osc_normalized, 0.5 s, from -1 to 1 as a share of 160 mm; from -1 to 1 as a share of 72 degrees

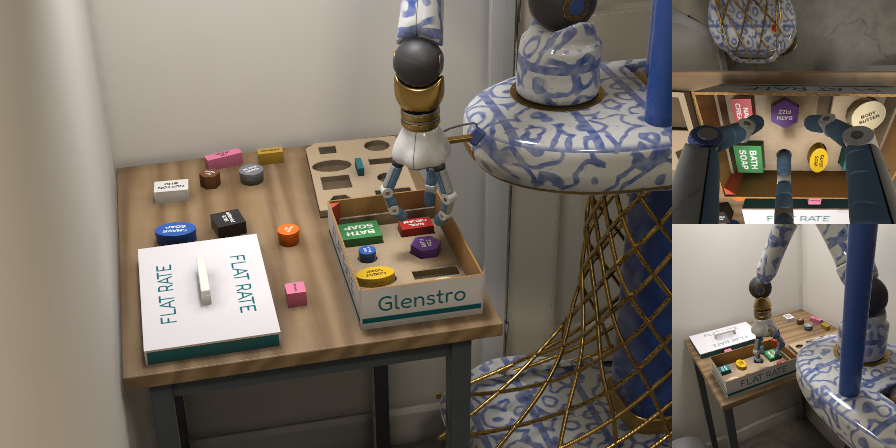R 340 177 91, -3 0 -100, 50 87 -2, 53, tips 0 -35 147, 30 18 147, -30 17 146. Base. Camera 716 1692 959, -13 -86 -50, -98 18 -5

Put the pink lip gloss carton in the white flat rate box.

[0.108, -0.150, 0.032, 0.000, -0.001, 0.007, 0.46, 0.000, 0.046, -0.012, -0.055, -0.033, -0.012, 0.050, -0.032, -0.012, 0.000, 0.000, 0.000]
